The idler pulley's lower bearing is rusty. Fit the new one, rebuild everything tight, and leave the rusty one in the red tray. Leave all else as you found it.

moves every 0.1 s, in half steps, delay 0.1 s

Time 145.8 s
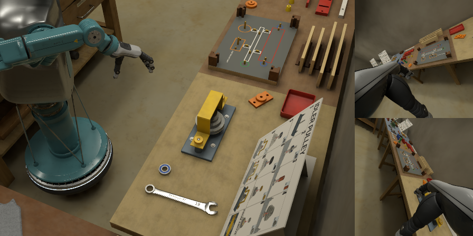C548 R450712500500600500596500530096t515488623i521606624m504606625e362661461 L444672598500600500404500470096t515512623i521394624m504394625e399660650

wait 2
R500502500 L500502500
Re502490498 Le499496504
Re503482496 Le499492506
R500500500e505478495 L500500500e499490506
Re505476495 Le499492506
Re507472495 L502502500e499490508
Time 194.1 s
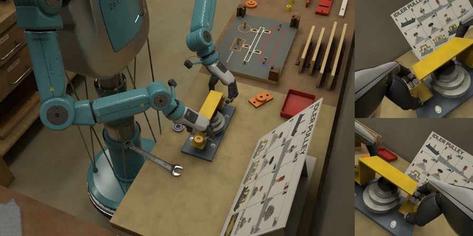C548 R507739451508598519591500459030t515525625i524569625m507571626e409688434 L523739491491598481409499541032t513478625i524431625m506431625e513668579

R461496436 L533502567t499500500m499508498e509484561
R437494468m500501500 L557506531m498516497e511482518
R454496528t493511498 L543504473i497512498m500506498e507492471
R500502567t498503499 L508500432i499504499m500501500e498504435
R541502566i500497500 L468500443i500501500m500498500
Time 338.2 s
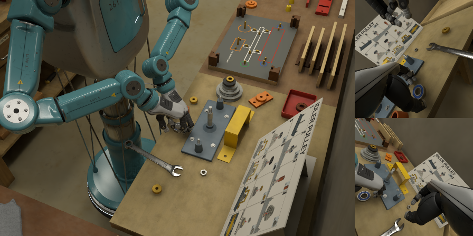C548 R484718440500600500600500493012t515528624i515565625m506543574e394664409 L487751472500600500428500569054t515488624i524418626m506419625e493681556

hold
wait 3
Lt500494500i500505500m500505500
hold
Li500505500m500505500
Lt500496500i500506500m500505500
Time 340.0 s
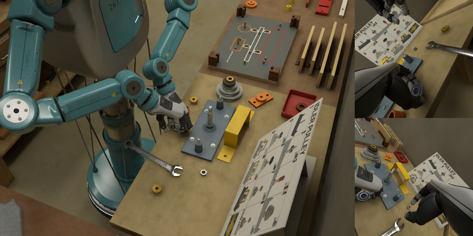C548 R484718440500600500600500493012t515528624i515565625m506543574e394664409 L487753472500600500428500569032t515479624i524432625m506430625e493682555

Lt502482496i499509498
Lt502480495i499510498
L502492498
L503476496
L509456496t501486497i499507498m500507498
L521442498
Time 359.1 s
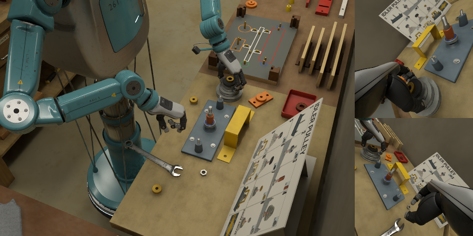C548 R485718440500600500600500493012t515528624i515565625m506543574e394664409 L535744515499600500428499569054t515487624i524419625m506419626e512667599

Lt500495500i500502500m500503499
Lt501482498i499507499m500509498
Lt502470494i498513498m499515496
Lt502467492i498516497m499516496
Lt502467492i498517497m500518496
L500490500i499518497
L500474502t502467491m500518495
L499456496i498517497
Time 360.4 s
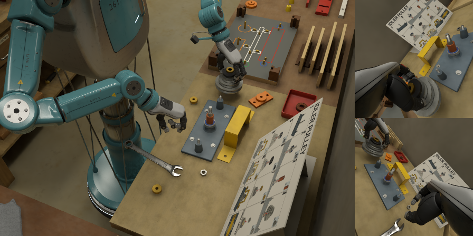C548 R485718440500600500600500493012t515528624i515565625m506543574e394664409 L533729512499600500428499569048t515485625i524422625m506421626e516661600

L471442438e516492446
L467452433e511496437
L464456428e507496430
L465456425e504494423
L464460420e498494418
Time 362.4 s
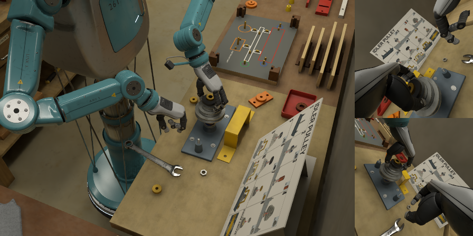C548 R485718439500600500600500493012t515528624i515565625m506543574e394664409 L514722471500600500428500569048t515485624i524422625m506421626e511664560

L501502496502500500500
L501508492504500499500
L499506492
hold
hold
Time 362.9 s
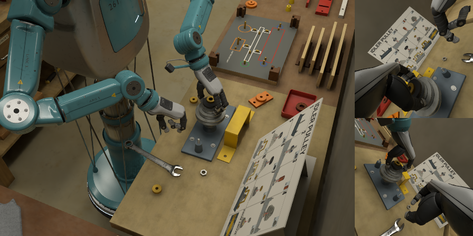C548 R485718439500600500600500493012t515528624i515565625m506543574e394664409 L514724469500600502428499569048t515485624i524422625m506421626e510664558

hold
hold
hold
L500500500
L500504500
L500508500
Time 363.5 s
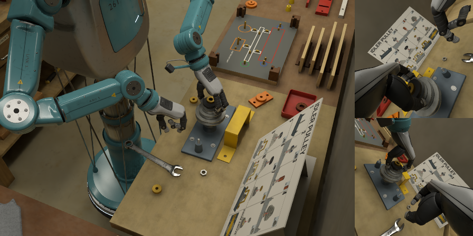C548 R485718439500600500600500493012t515528624i515565625m506543574e394664409 L514724470500600502428499569048t515485624i524422625m506421626e510664557

L500508498
L500508498
L500506500
L500506500
L500508498
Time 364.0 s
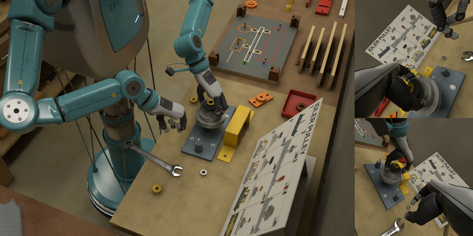C548 R485718439500600500600500493012t515528624i515565625m506543574e394664409 L514727469500600502428499569048t515485624i524422625m506421626e509666557

L500508498
L500508500
L500508500
L500508500
L500508500
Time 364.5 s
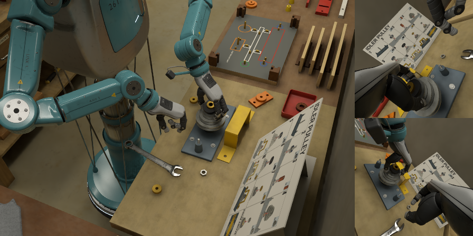C548 R485718440500600500600500493012t515528624i515565625m506543574e394664409 L514730469500600502428499569048t515485624i524422625m506421626e508667557

L500508500
L500508500
L498508500
L498508500
L500510502
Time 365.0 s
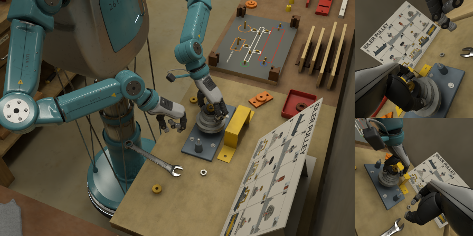C548 R485718440500600500600500493012t515528624i515565625m506543574e394664409 L514733469500600502428499569048t515485624i524422625m506421626e507668557

L500510502
L500496502
hold
hold
hold
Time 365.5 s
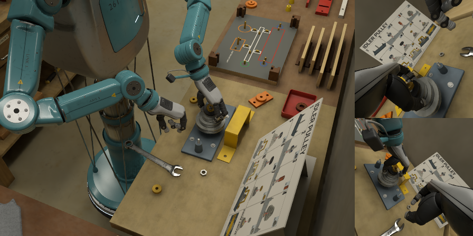C548 R485718439500600500600500493012t515528624i515565625m506543574e394664409 L514734469500600502428499569048t515485624i524422625m506421625e507669557

hold
hold
L500496502
L499494504
L499494504
L499496504
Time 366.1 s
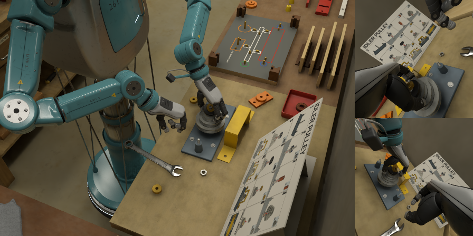C548 R485718439500600500600500493012t515528624i515565625m506543574e394664409 L514734470500600502428499569048t515485624i524422625m506421625e507669557

hold
hold
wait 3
L498496500
hold
L496496499
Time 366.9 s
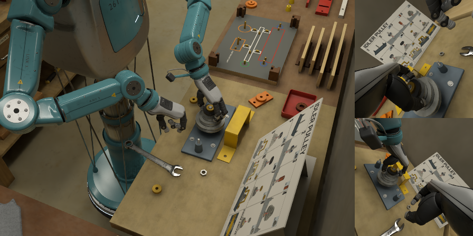C548 R485718439500600500600500493012t515528624i515565625m506543574e394664409 L514734470500600502428499569048t515485624i524422625m506421625e507669558

L496500497
L498502498
L498502500
L498502502
L500502502
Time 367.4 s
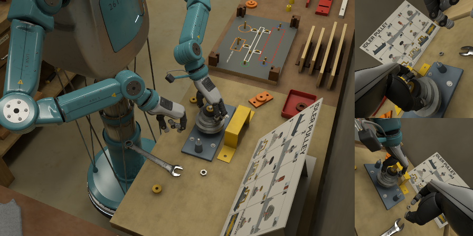C548 R485718439500600500600500493012t515528624i515565625m506543574e394664409 L514735470500600502428499569048t515485624i524422625m506421625e506669557

L500502500
L500502500
L500502500
L500502500
L500504502
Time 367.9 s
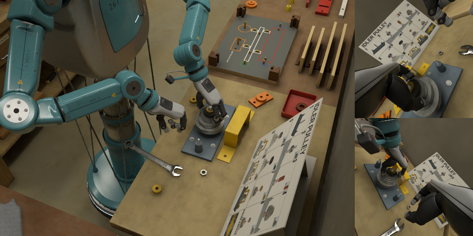C548 R485718440500600500600500493012t515528624i515565625m506543574e394664409 L514736470500600502428499569048t515485624i524422625m506421625e506670557

L500496500
hold
hold
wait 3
L500500500t502478496i499511499m500511498
Lt500495500i500503500m500503500
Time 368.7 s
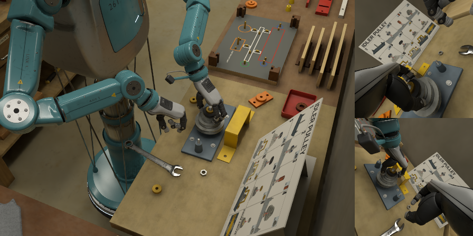C548 R485718440500600500600500493012t515528624i515565625m506543574e394664409 L514736470500600502428499569049t515485624i524422625m506421625e506670557

L500498502t500501500i500499500m500499500
Lt500501500i500499500m500499500
Lt500501500i500498500m500498500
Lt500502500i500498500m500498500
Lt500507499i499493499m500493499
Lt500511499i499489499m500489499
Lt500508500i500492500m500492500
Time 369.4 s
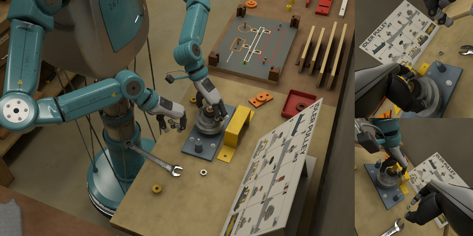C548 R484718440500600500600500493012t515528624i515565625m506543574e394664409 L514735470500600502428499569058t515490624i524418626m506416626e506670557

Lm500498500
hold
Lt500499500
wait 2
L500494500
L502476500
L502458502
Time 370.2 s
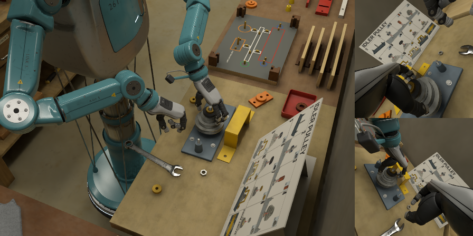C548 R485718440500600500600500493012t515528624i515565625m506543574e394664409 L514735470500600502428499569072t515497624i524409625m506410625e506670557

L500444502
L501438508
L501444527
L505458552e530480548
L506480578e529488574
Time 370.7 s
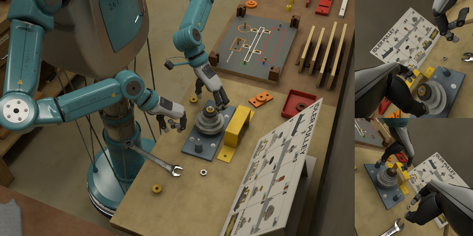C548 R484718439500600500600500493012t515528624i515565625m506543574e394664409 L514721473500600502428499569072t515497624i524410625m506410625e511666561

L507496595500500502500e524494592
L509502599
L509498597
L505496598
L501498596500500500500
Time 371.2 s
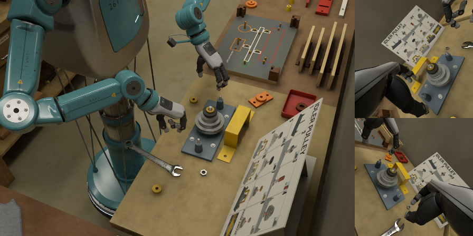C548 R485718440500600500600500493012t515528624i515565625m506543574e394664409 L516719496500600501428499569072t515497624i524410625m506410625e516663584

L504498578e498482579
L505500554500500502500
L504500525
L501502506
hold
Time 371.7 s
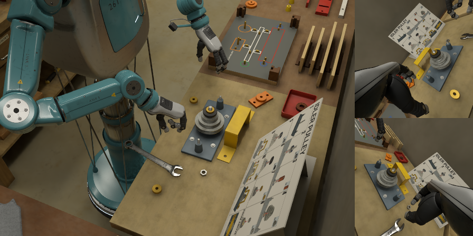C548 R485718440500600500600500493012t515528624i515565625m506543574e394664409 L516718514499600500428500569072t515497624i524410625m506410625e515660602

hold
hold
Ri500501501
Rt500494501i499508502
Rt500481502i499521502
Rt500468500i500532499
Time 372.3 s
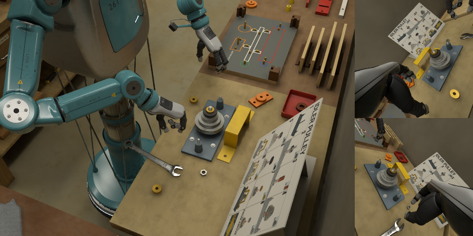C548 R485718440500600500600500493018t515525625i515571627m506543574e394664409 L516718514499600500428499569072t515497624i524410625m506410625e515660602

Rt500467497i501530496
Ri501519496
hold
hold
hold
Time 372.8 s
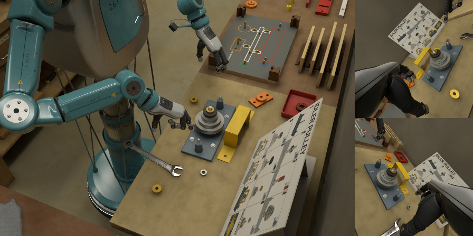C548 R485718440500600500600500493071t515489623i515606623m506544574e394664409 L516718514499600500428499569072t515497624i524410625m506410625e515660602

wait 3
R514510490t500508502i500491502
R529522477t500514502i500485502
R546534468500502500500t501515499i500483496
R558540462t500512495i500488492
R565548457500504500500t500510488i500489484
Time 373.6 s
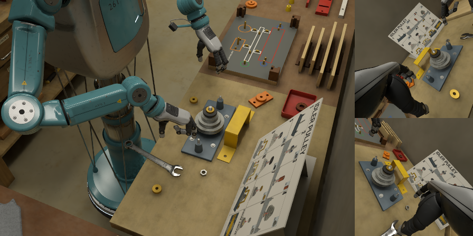C548 R490722435500600500600500493051t515501624i515590625m506544574e398666410 L516718514499600500428499569072t515497624i524410625m506410625e515660602

R563552454t501511485i501490487
R556558461t501510488i501490492
R546560468498502498500t501512493i501492497
R533554477t500503497i500499498m500500499
R519542487t500502499i500498500m501500500
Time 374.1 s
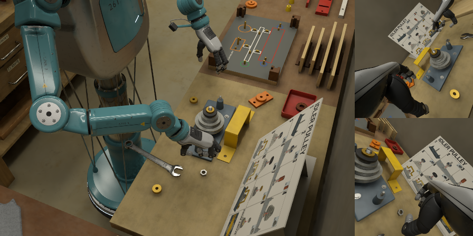C548 R505736425499600500600501491025t516518608i516573608m506544574e411673416 L516718514499600500428499569072t515497624i524410625m506410625e515660602

R509522494t500502499i500498500m500500501
R502508498500502500500m500500501
Rt500499500i500499500
Rt501504499i501494498m500500498
Rt500501500i500499500m500500499
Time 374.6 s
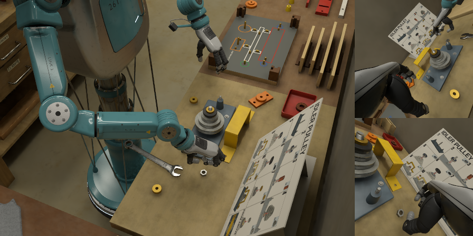C548 R508742423499600500599501489020t516522606i517570607m506544575e414675418 L516718514499600500428499569072t515497624i524410625m506410625e515660602

Rt500503500i500498500
Rt500500501i499503501m500500501
hold
R500502500500502500500
R496512501498518500500
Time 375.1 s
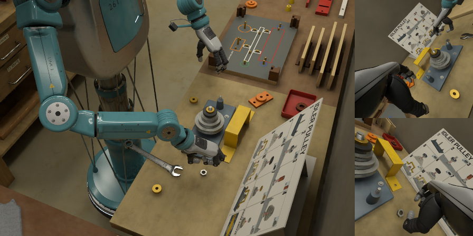C548 R508742423500600500599500489018t517524607i517570607m506543574e414675418 L516718514499600500428499569072t515497624i524410625m506410625e515660602

R494526501498530498500
R494546501498524498500
R496560499500510500500
R498556500
R500542500
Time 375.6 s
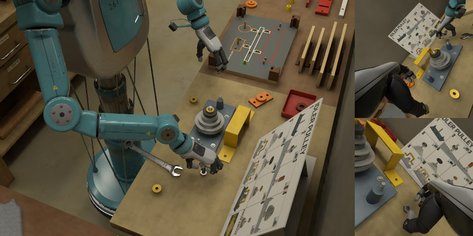C548 R507753423500600500597500474018t517524607i517570608m506544574e414681424 L516718514499600500428499569072t515497624i524410625m506410625e515660602

R500522502
hold
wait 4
R500502500
R500502498
R500504498
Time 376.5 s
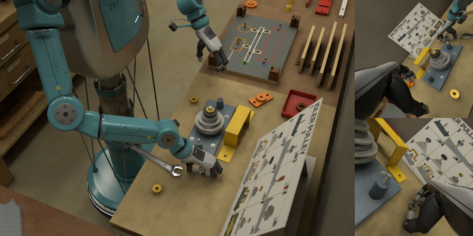C548 R507757424500600500597500474018t517524607i517570608m506544574e415682426 L516718514499600500428499569072t515497624i524410625m506410625e515660602

R500504498
R500506500
R500506500
R500506500
hold
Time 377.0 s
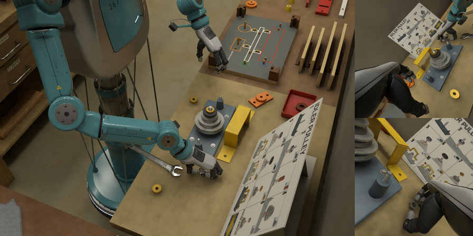C548 R507758423500600500597500474018t517524607i517570607m506544574e416683427 L516718514499600500428499569072t515497624i524410625m506410625e515660602

R500500500
hold
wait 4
Rt500504500i500497501
Rt501505500i501495501
R500502500i501495500
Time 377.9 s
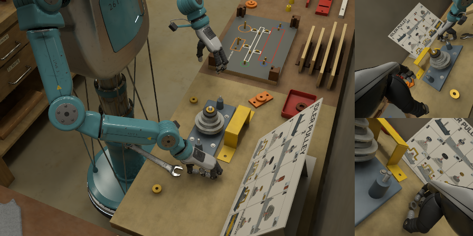C548 R507758423500600500597500474016t517526607i517569608m506544574e416683427 L516718514499600500428499569072t515497624i524410625m506410625e515660602

Ri501495500
Rt500501500i500495500
Rt500501500i500495500
Rt500503500i500495500
R500504500i500499500
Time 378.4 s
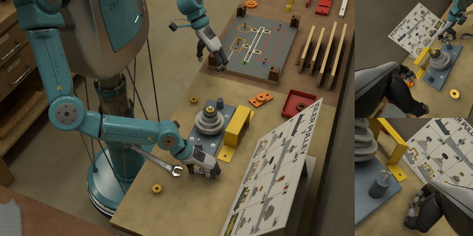C548 R507758423500600500597500474009t518529607i518561608m506544574e416683427 L516718514499600500428499569072t515497624i524410625m506410625e515660602

Rt500501499i500499499m500500499
R500502500t500503498i500497498m500500497
Ri501496498
Rt501504498i501495498m500500497
R500502500m500500497
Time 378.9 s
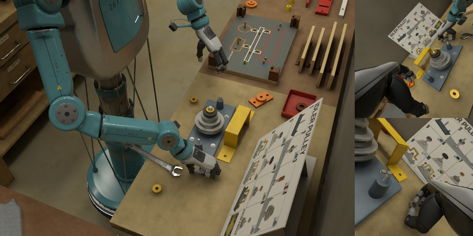C548 R507758423500600500597500474007t518531606i518561607m506544572e416683427 L516718514499600500428499569072t515497624i524410625m506410625e515660602

Rm500500497
Rm500500497
hold
Rt499503498m500500497
hold
Rm500500497
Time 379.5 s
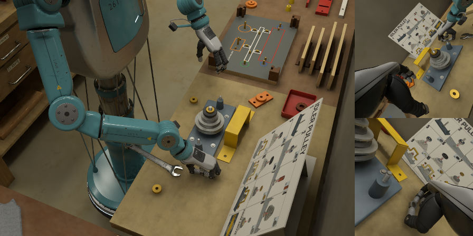C548 R507758423500600500597500474006t518531606i518561607m506544567e416683427 L516718514499600500428499569072t515497624i524410625m506410625e515660602

R500496500
R498484502
R497470504i501494498m500501498
R499460508500494500500
R503450517500486500500
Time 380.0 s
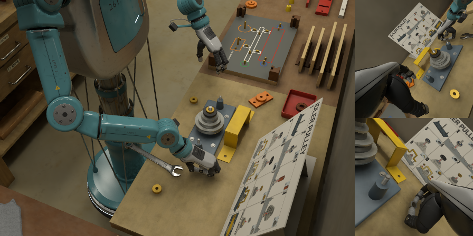C548 R507755424500600500597500474007t518531606i518561608m506544564e414682426 L516718514499600500428499569072t515497624i524410625m506410625e515660602

R510436534500472500500
R513426553500462500500
R518422570500454500500
R522426583502450502500
R520434591502450502500
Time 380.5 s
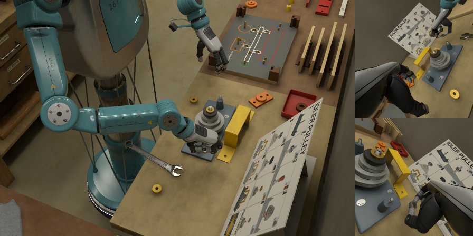C548 R509738435501600499600499501007t518531606i518561608m506545562e415676419 L516718514499600500428499569072t515497624i524410625m506410625e515660602

R515444596502450500500
R514450600502450500500
R515456596502452500500
R517476584500458500500
R514496570500466502500
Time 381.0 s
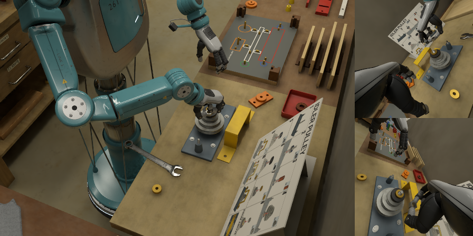C548 R513723460500600500590500544007t518531606i518561608m506545562e426672419 L516718514499600500428499569072t515497624i524410625m506410625e515660602

R508512544500480502500
R504520521502492500500
R501526508
R502526500
R502516500
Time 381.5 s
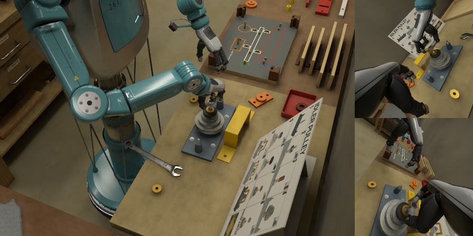C548 R515726470500600500581500559007t518531606i518561608m506545562e433673424 L516718514499600500428499569072t515497624i524410625m506410625e515660602

hold
hold
hold
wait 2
R499498496500500498500
R497498493
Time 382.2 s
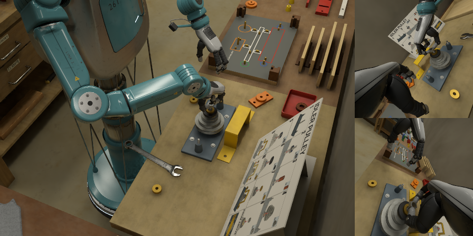C548 R516728470500600500581500559007t518531606i518561608m506545562e433674424 L516718514499600500428499569072t515497624i524410625m506410625e515660602

R497500495500500498500
R496502497
R498504498
hold
R498502500
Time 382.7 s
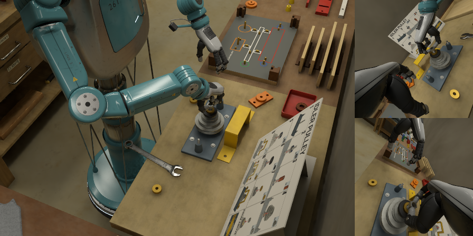C548 R515728469501600500581499559007t518531606i518561608m506545562e431674424 L516718514499600500428499569072t515497624i524410625m506410625e515660602

R500502502
hold
R500502500
hold
R500502500
hold
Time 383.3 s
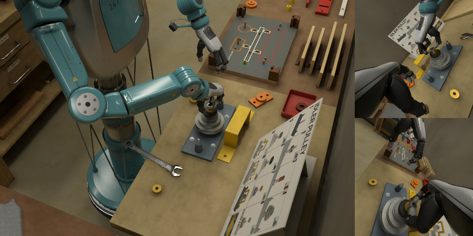C548 R515729469501600500581499559007t518531606i518561608m506545562e431674424 L516718514499600500428499569072t515497624i524410625m506410625e515660602

R500502500
R500504500
hold
hold
hold
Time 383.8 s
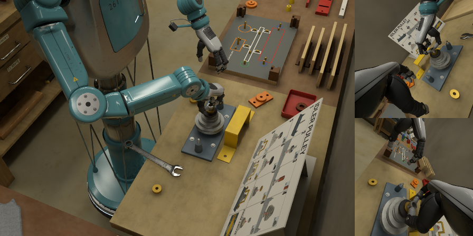C548 R515729469501600501581499559007t518532606i518561608m506545562e431674424 L516718514499600500428499569072t515497624i524410625m506410625e515660602

hold
hold
hold
Rt500502499i501493496
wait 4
R498500500500532500500
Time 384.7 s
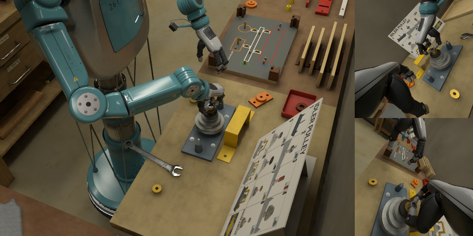C548 R515729469501600500581499559007t518532606i518561608m506545562e431674424 L517718514499600500428499569072t515497624i524410625m506410625e515660602

R496500497500564500500
R496500497500578500500
R496500499500580500500
R496500499500582498500
R496500497498576498500
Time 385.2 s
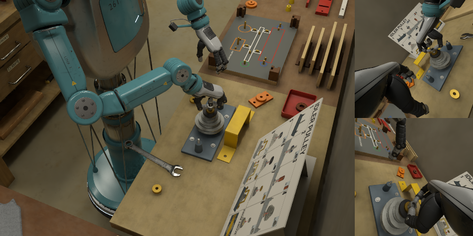C548 R515729469500600500600500505007t518532606i518561608m506545562e427682431 L517718514499600500428499569072t515497624i524410625m506410625e515660602

R498498498498548500500
R498496500
R498494500500504500500
R498494500
hold
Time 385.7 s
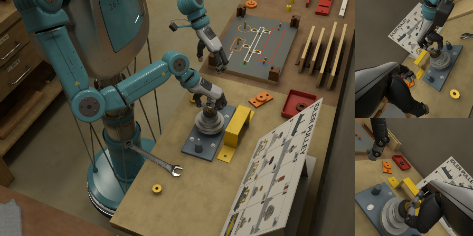C548 R514729469500600500597499476007t518531607i518561608m506545562e426688439 L517718514499600500428499569072t515497624i524410625m506410625e515660602

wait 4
Rt500501499i501496498
R498500500500498498500t500499500i500499500
R499506494500490498500i500501500
R498512487500482500500t500498500i500502500
R499510482500478502500t500498500i500502500
R502504478500476502500t500497500i500503500
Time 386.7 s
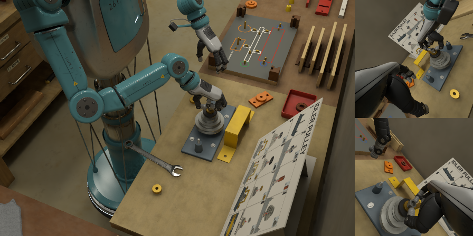C548 R514730468501600499598499482009t518530607i518563608m506545562e425687437 L516718514499600500428499569072t515497624i524410625m506410625e515660602

R502498476502476500500t499494500i499507499m500499504
R502498478502478500500m500499506
R503498484500486500500t499497500m500501507
Ri500501500m500500506
R500500500m500500505
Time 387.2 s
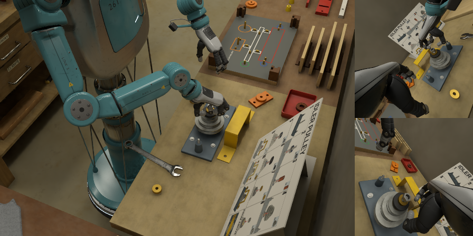C548 R515731462500600500600500502019t517524607i517570607m506544568e424683430 L516718514499600500428499569072t515497624i524410625m506410625e515660602

Rm500499504
hold
hold
R517500528t500505500i500495500
R527500554
